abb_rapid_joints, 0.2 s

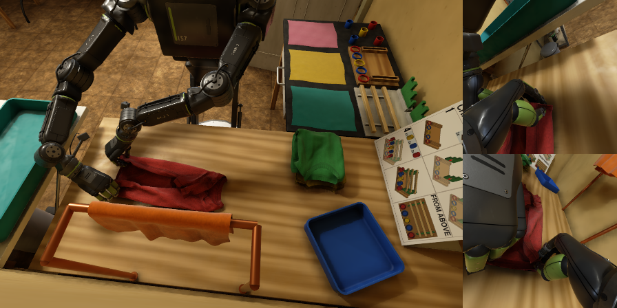R joints 58 37 -58 51 104 -67 -75, 584 -255 33, 3 9 -100, 31 95 9, 0, tips 16 43 122, 20 58 125, 3 56 125, -13 52 122, -28 53 109. L joints 71 -17 -97 54 70 -46 12, 445 -254 34, -4 6 -100, -42 91 7, 0, tips 17 -44 122, 24 -57 126, 4 -58 125, -12 -51 122, -28 -52 110. Torso joints 442. Base. Camera 862 196 812, -51 -5 -86, -9 100 0
T_ROB_R: MoveAbsJ [57.6,37.0,-57.6,50.8,104.1,-66.7,-75.1], vmax, fine, tool0;
T_ROB_R: g_MoveTo 0.0;
T_ROB_R: Set_thumb [15.8,42.9,122.4];
T_ROB_R: Set_index [19.5,57.7,125.3];
T_ROB_R: Set_middle [3.1,56.0,124.5];
T_ROB_R: Set_ring [-12.7,51.6,121.8];
T_ROB_R: Set_little [-27.5,52.9,109.2];
T_ROB_L: MoveAbsJ [70.9,-17.3,-97.0,53.8,69.7,-45.7,11.6], vmax, fine, tool0;
T_ROB_L: g_MoveTo 0.0;
T_ROB_L: Set_thumb [16.5,-43.6,122.2];
T_ROB_L: Set_index [24.0,-56.7,125.7];
T_ROB_L: Set_middle [3.7,-57.6,125.3];
T_ROB_L: Set_ring [-12.1,-50.5,121.8];
T_ROB_L: Set_little [-27.9,-52.2,109.6];
Set_torso [442.4];
Set_base [0.0,0.0,0.0];

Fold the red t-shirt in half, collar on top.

T_ROB_R: MoveAbsJ [59.3,38.5,-58.0,54.4,103.4,-67.7,-71.3], vmax, fine, tool0;
T_ROB_R: Set_thumb [18.7,66.2,110.7];
T_ROB_R: Set_index [19.6,40.8,118.4];
T_ROB_R: Set_middle [4.5,49.4,121.7];
T_ROB_R: Set_ring [-12.7,51.8,121.8];
T_ROB_R: Set_little [-27.4,53.4,109.3];
T_ROB_L: MoveAbsJ [70.9,-15.4,-92.4,57.9,66.0,-49.7,12.7], vmax, fine, tool0;
T_ROB_L: Set_thumb [18.6,-67.0,110.5];
T_ROB_L: Set_index [20.0,-39.0,118.0];
T_ROB_L: Set_middle [4.5,-49.2,121.4];
T_ROB_L: Set_ring [-12.1,-50.8,121.8];
T_ROB_L: Set_little [-27.9,-52.1,109.6];
